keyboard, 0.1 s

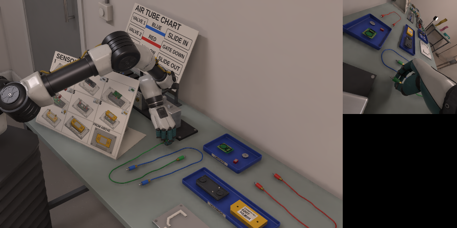R 17 963 1306, 2 100 2, 51 0 -86, 7, tips 15 36 124, 23 59 125, 6 57 125, -10 40 64, -21 39 57. Base. Camera 1858, 2 54 84, 100 -4 0

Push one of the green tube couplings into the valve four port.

> d4 r17 s1 e1 x7 ring 0 0 -1
